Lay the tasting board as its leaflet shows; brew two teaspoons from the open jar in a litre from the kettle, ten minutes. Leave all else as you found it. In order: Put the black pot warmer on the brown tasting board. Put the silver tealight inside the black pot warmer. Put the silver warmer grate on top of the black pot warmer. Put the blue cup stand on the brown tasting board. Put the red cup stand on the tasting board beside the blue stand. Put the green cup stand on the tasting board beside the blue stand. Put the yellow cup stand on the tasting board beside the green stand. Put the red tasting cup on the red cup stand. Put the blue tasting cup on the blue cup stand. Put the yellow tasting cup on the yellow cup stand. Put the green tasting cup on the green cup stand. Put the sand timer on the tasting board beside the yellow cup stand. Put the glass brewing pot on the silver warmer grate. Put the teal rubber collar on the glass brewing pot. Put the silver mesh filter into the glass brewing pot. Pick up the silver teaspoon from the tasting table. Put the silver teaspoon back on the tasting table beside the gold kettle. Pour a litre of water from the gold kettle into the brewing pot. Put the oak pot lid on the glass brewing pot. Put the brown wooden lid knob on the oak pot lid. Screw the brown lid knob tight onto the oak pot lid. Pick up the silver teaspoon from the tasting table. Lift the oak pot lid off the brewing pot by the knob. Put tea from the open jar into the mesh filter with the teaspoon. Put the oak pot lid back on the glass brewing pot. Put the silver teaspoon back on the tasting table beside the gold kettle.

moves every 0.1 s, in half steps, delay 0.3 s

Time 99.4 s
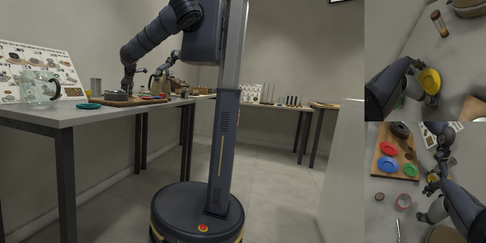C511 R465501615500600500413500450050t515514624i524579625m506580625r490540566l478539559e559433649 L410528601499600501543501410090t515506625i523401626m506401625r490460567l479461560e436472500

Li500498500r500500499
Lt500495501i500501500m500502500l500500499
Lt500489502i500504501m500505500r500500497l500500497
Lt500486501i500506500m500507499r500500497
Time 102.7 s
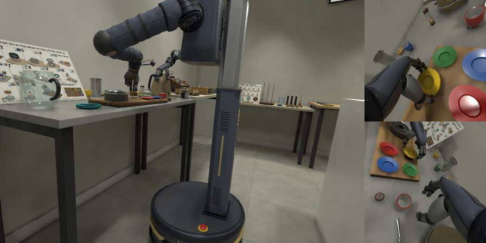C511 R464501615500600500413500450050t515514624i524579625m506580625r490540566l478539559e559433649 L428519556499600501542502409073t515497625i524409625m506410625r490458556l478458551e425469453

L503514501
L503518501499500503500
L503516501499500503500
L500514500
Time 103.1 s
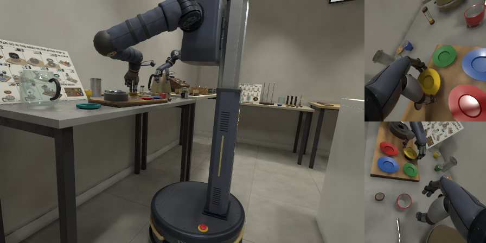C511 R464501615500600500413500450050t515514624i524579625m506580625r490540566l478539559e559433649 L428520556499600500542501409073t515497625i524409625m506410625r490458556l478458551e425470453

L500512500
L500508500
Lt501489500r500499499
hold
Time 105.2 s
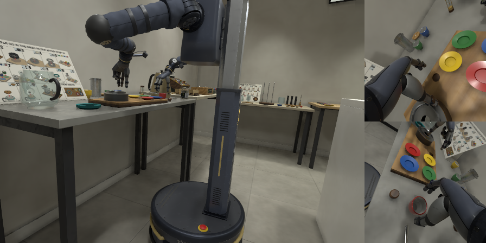C511 R467515606500600500429500429075t515501624i524592625m506592625r490540566l478539559e552440650 L415508528498600500560501420093t515507625i524399626m507400625r490460565l479461559e428459428

L458476406499478498500
L459480412499482498500
L468490435500488500500
L480500461500494500500
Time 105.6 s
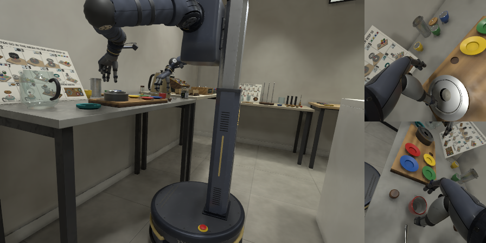C511 R467515606500600500429500429075t515501624i524592625m506592625r490540566l478539559e552440650 L406502507500600500573500432093t515507625i524399626m507400625r490460566l479461560e437451411

L490502480
hold
hold
hold
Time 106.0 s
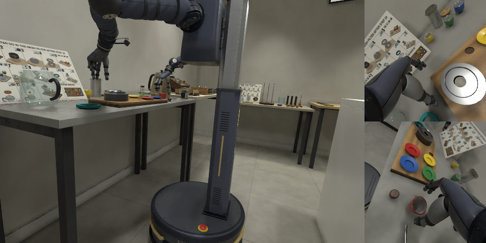C511 R467515606500600500429500429075t515501624i524592625m506592625r490540566l478539559e552440650 L401501497500600500577500436093t515507625i524399626m507400625r490460566l479461560e443447404

R500506500t500502500i500499500m500499500
R500516500t500505500i500496500m500496500
R500528500i500497500m500498500
R500534500498500501500i500497500m500497500
R500528500t500504500i500498500m500498500
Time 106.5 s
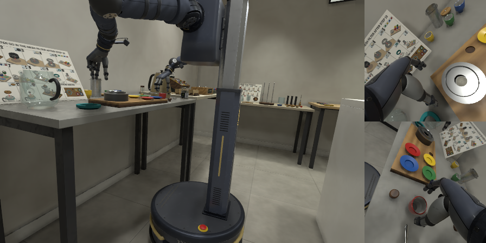C511 R467516606500600500429500429074t515502624i524591625m506592625r490540566l478539559e552440650 L401501497500600500577500436093t515507625i524399626m507400625r490460566l479461560e443447404

R498518501t500509500i500495500m500495500r500500498l501500498
R500508500t500503500i500498500m500499500r500500501l501500500
Rt500498500r500500501l500500501
Rt500503500i500496500m500496500
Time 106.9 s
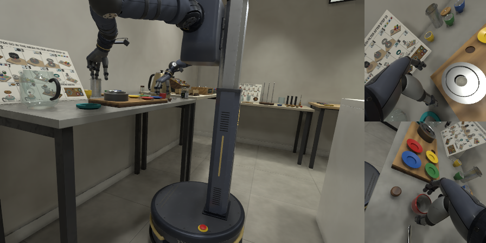C511 R467522606500600499429499429064t515508624i524587625m506587625r490540566l478539559e550443650 L401501497500600500577500436093t515507625i524399626m507400625r490460566l479461560e443447404

R500500500t500507500i500489500m500488500
Rt500510500
Rt500504500i500498500m500499500l501500499
Rt501509499i499498500m500500499r500500498l501500498
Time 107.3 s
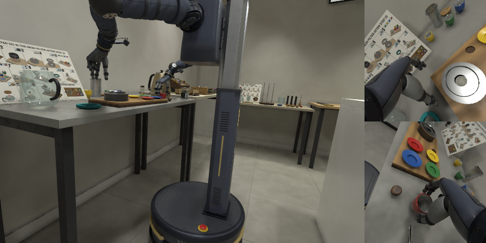C511 R467523606500600499429499429057t515511624i524583625m506584625r490540566l478539560e550443650 L401501497500600500577500436093t515507625i524399626m507400625r490460566l479461560e443447404

Rt501514498i499495499m500497499r500500497l501500497
Rm500495499r500500497
Rt501513498i499491499m500492499r500500497l501500497
Rt501513498i499491499r500500497
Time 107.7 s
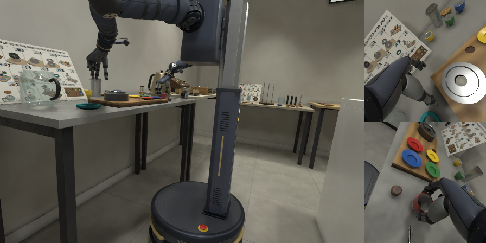C511 R467523606500600499429499429046t515517624i524578625m506579625r490540565l479539558e550443650 L401501497500600500577500436093t515507625i524399626m507400625r490460566l479461560e443447404

Rr500500497l500500498
Rt501514498r500500497l500500498
hold
Rr500501497l500501498
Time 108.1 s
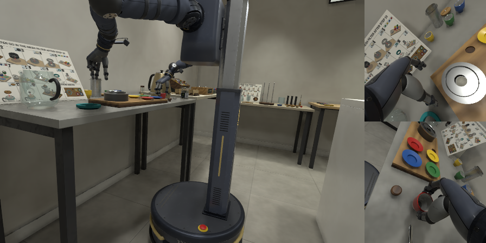C511 R467523606500600499429499429045t515517624i524577625m506578625r490540562l479539555e550443650 L401501497500600500577500436093t515507625i524399626m507400625r490460566l479461560e443447404

hold
hold
R500498500r499501499l500501499
R500494500
R499482498
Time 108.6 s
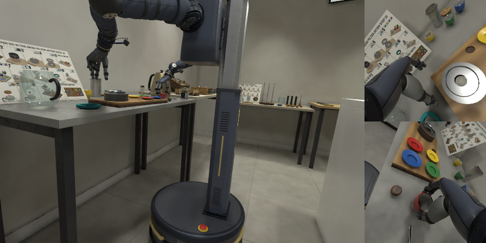C511 R467523606500600499429499429045t515517624i524577625m506577625r490541558l479540553e550443650 L401501497500600500577500436093t515507625i524399626m507400625r490460566l479461560e443447404

R498468494t500514498r500501499l500501499
R494452471
R486444445
R480454423
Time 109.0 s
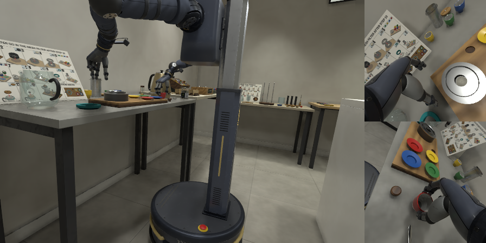C511 R467520606500600499429499429045t515517624i524577625m506577625r490541557l478541552e551441650 L401501497500600500577500436093t515507625i524399626m507400625r490460566l479461560e443447404

R475468412
R474482406e432538500
R473490404e420540496
R474496403
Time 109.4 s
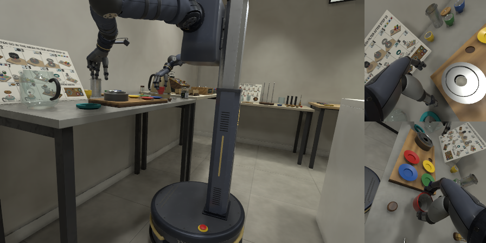C511 R464511595499600499429499429045t514517624i524577625m506577625r490542556l478542551e547443650 L401501497500600500577500436093t515507625i524399626m507400625r490460566l479461560e443447404

R474498403
R474500403
R474504403
R475510407
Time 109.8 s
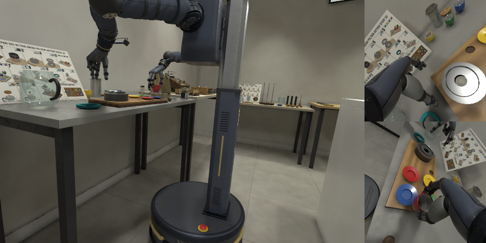C511 R458509571500600499430500429045t514517624i524577625m506577625r490542556l478542551e525456647 L401501497500600499577500436093t515507625i524399626m507400625r490460566l479461560e443447404

R477512415
R485514439
R493512462
R497508483
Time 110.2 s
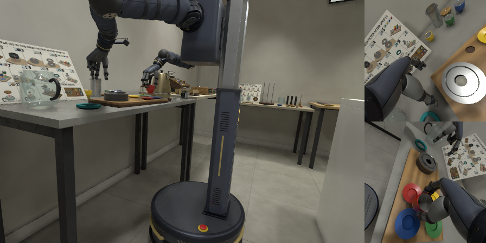C511 R452510551500600499429499429045t514517624i524577625m506577625r490542556l478542551e506468637 L401501497500600499577500436093t515507625i524399626m507400625r490460566l479461560e443447404

Rt502515498r500501500
R500500500498498501500
hold
hold
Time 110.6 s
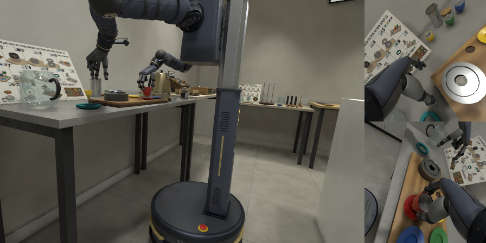C511 R450512543500600499429499429045t514517624i524577625m506577625r490542556l478542551e502471633 L401501497500600500577500436093t515507625i524399626m507400625r490460566l479461560e443447404

R501502502
R501506502
R502510503
R502514503
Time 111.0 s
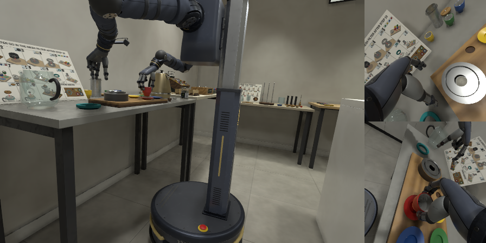C511 R450512543499600499430499429045t515517625i524577625m506577625r490543556l478542551e502471633 L401501497500600500577500436093t515507625i524399626m507400625r490460566l479461560e443447404

R501516502
R501514502
R500510500
R500506500
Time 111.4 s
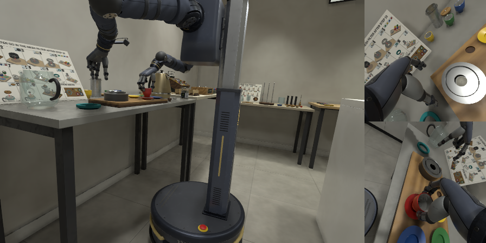C511 R451515544499600499430499429045t515517625i524577625m506577625r490543556l478542551e504472634 L401501497500600500577500436093t515507625i524399626m507400625r490460566l479461560e443447404

hold
hold
Rt501511498i500494499m500495499
Rt500504500i500498500m500498500
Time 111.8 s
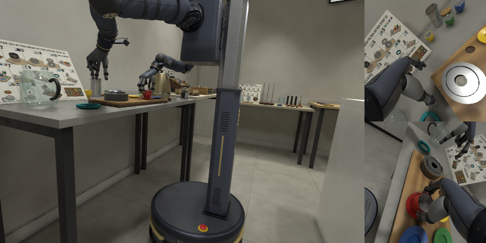C511 R451517544499600499430499429045t515517625i524577625m506577625r490543556l478542551e504473633 L401501497500600500577500436093t515507625i524399626m507400625r490460566l479461560e443447404

Rt500499500i500501500m500501500
Rt500498500i500502500m500502500
Rt500497500i500504500m500504500
Rt500496500i500504500m500504500
Rt500490500i500509500m500509500r500499502l500498504
Rm500507500r500498506l500499503
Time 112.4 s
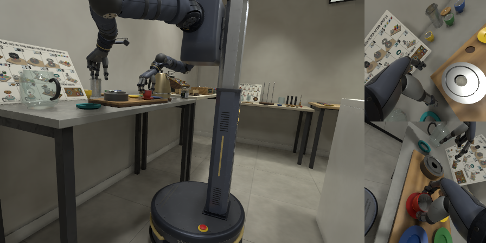C511 R451517544499600499430499429050t515515625i524579625m506580625r490543556l478542551e504473633 L401501497500600500577500436093t515507625i524399626m507400625r490460566l479461560e443447404

Rt500494500r500499504l501498506
Rl501500503
Rr500500502l500500503
Rl500500502
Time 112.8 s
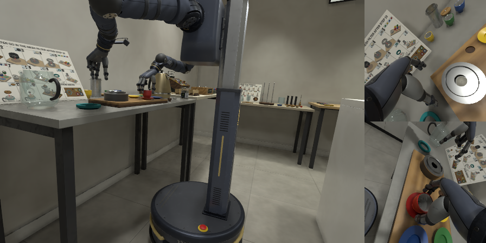C511 R451517544499600499430499429066t515506625i524588625m506588625r490541560l478540554e504473633 L401501497500600500577500436093t515507625i524399626m507400625r490460566l479461560e443447404

R502496499r500500502
R502482499r500500502
R500466500r500500502l501500501e486482504
R500462500r500500502e484478505
R499464503
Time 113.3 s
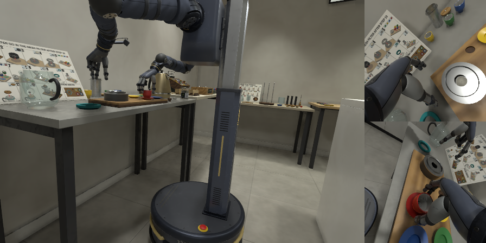C511 R451516544499600499430499429068t515505625i524588625m506588625r490541563l478540558e504472634 L401501497500600500577500436093t515507625i524399626m507400625r490460566l479461560e443447404

R490480511r500499501
R479498523502502499500r500499501
R460506542502504499500
R444506557500504500500i500501500m500501500
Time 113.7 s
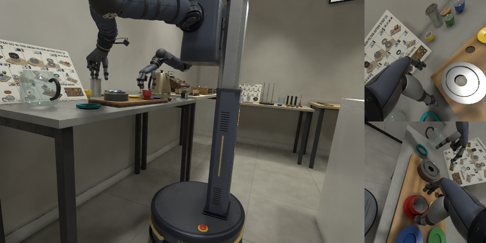C511 R451509544499600499430499429068t515505625i524588625m506588625r490541565l479540559e502469635 L401501497500600500577500436093t515507625i524399626m507400625r490460566l479461560e443447404

R436506567500504500500
R433504570500506500500t500499500m500501500
R432502571500508500500m500501500
R432502571501506502500i500501500m500501500
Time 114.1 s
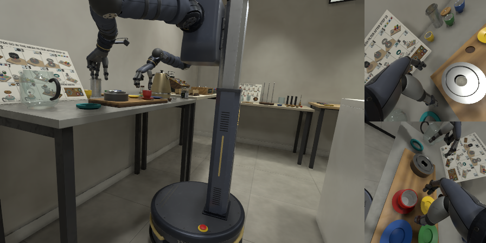C511 R442509552500600499428500430068t515505625i524588625m506588625r490540566l479540559e503465637 L401501497500600500577500436093t515507625i524399626m507400625r490460566l479461560e443447404

R432502571501506502500
R433502570500506500500t500499500i500501500m500501500
R433502570500506500500
R432502571501506502500t500499500i499501500m500501500e477488493
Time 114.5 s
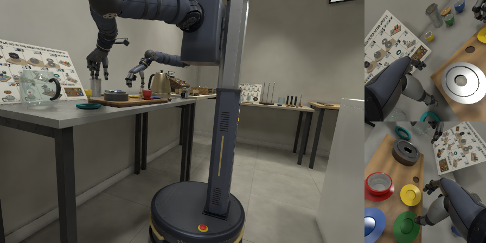C511 R425510570500600500425500434070t515504625i524589625m506590625r490540566l479540559e503461639 L401501497500600500577500436093t515507625i524399626m507400625r490460566l479461560e443447404

R433504570501506502500
R433504570502506499500t500499500i500502500m500501500
R432504569502506499500m500501500
R432506569501508502500
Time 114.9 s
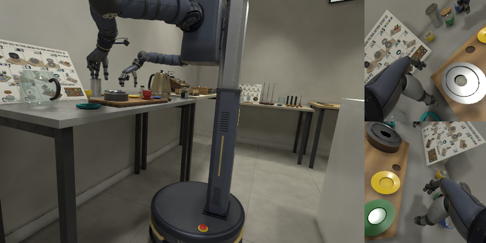C511 R410511586500600500422500437072t515503625i524590625m506591625r490540566l479540559e498459637 L401501497500600500577500436093t515507625i524399626m507400625r490460566l479461560e443447404

R434510568501506502500
R441514563501504502500
R458514546
R475514528
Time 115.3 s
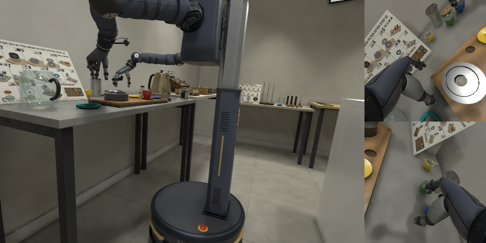C511 R397512599500600500419500441074t515502625i524592625m506591625r490540566l479540559e492459633 L401501497500600500577500436093t515507625i524399626m507400625r490460566l479461560e443447404

R488508515503502501500
hold
hold
hold
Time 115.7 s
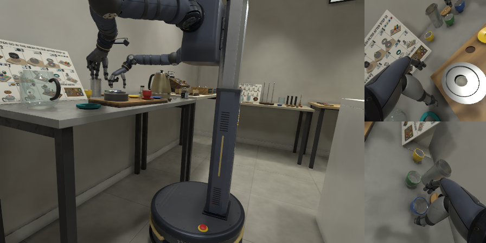C511 R387515610500600500418500442074t515502625i524592625m506591625r490540566l479540559e483460626 L401501497500600500577500436093t515507625i524399626m507400625r490460566l479461560e443447404

R499510498498500501500t500499500m500499500
R499522498497500502500t501504500i500498500m500497500r500500499
R499528498t500502500i500497500r499500500
R500530500t500503500i500495500m500496500r500500501
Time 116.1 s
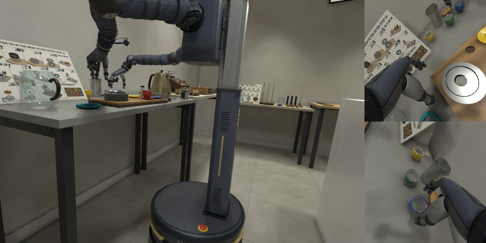C511 R387515610500600501418500443074t515502625i524592625m506591625r490540566l479540559e483459626 L401501497500600500577500436093t515507625i524399626m507400625r490460566l479461560e443447404

R502524499t500500499i500499500m500499500r500500501
R500516500t500506500i500498500m500497500r500500499
R500508500t500499500m500499500r500500499
Rt500506500i500495500m500496500
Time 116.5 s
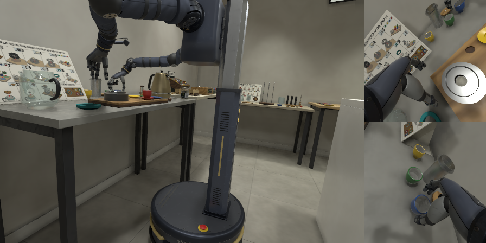C511 R386522610499600499418499442068t515505625i524588625m506588625r490540566l479540559e483463624 L401501497500600500577500436093t515507625i524399626m507400625r490460566l479461560e443447404

Rt500499500i500499500m501500500r500500501
Rt500503500i500497500m500496500
Rt500509500i500490500m500489500
Rt500503500i500499500m500499500
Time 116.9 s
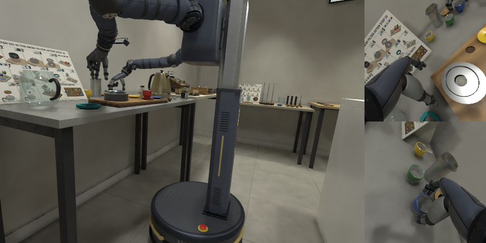C511 R386523610499600499418499443061t515509624i524585625m506585625r490540566l479540559e483463624 L401501497500600500577500436093t515507625i524399626m507400625r490460566l479461560e443447404

Rt500508499i500497499m500497499r500500498l500500499
Rt500499500i500495500m500495500r500500499l500499501
Rt500503500i500496500m500496500l500499500
Rt500508499i499495500m500495499r500501498l500500498
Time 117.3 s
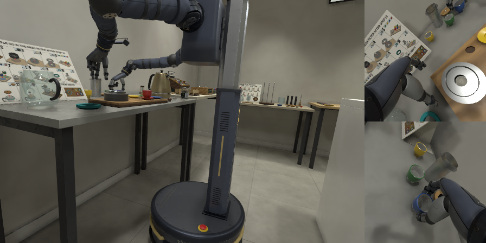C511 R386523610499600499418499443052t515513625i524581626m506580625r490540566l479540559e483463624 L401501497500600500577500436093t515507625i524399626m507400625r490460566l479461560e443447404

Rt501516498i499495499m500495499r500500497l501500497
Rt501514498r500500497
Rt501515498i500492499m500492499r500500497l501501497
Rr500500497
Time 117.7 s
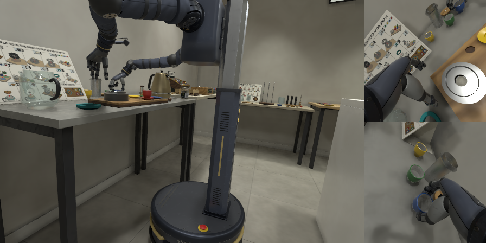C511 R386523610499600499418499443046t515516624i523577625m506577625r490540564l479539557e483463624 L401501497500600500577500436093t515507625i524399626m507400625r490460566l479461560e443447404

Rm500492498l500500498
Rr500501497l500500498
hold
hold
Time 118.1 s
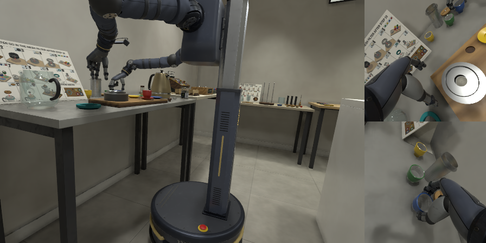C511 R386523610499600499418499443045t515516624i524576625m506577625r490540559l479540554e483463624 L401501497500600500577500436093t515507625i524399626m507400625r490460566l479461560e443447404

R500498500i499493499r500501498l500501498
R500494500
R502480499e502486511
R505466497r499501499l500501499
R526450486500494500500
R550442471498488501500
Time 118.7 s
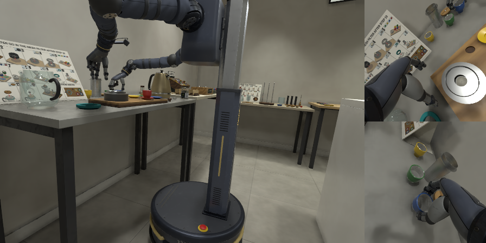C511 R386522609499600499418499443045t515516624i524576625m506577625r490542557l478541551e483462625 L401501497500600500577500436093t515507625i524399626m507400625r490460566l479461560e443447404

R567448460498488501500
R579464453499488498500
R586478448499482498500e554490537
R587488447499478498500
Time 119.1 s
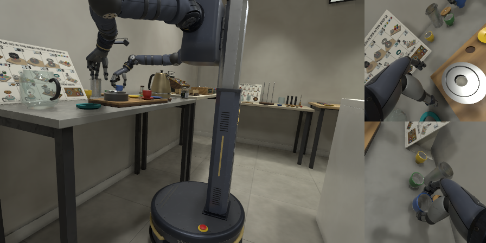C511 R394511605498600499421498438045t515516624i524576625m506577625r490542556l478542551e492459633 L401501497500600500577500436093t515507625i524399626m507400625r490460566l479461560e443447404

R586494446499480498500
R586496446499482498500
R587498447499482498500
R587500447499482498500
